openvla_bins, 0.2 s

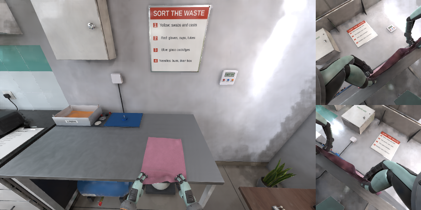R 94 378 523, -29 18 94, -2 -98 18, 3, tips 14 30 103, 17 45 104, 4 47 104. L -63 375 527, 32 19 93, -5 98 -18, 13, tips 13 -27 105, 18 -52 106, 3 -52 105. Base. Head 1 27. Camera 598, 0 -87 -50

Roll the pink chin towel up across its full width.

128 128 128 128 128 128 3 128 128 128 128 128 128 128 128 128 128 128 128 128 128 128 21 128 124 128 128 132 128 128 132 128 128 128 128 128 128
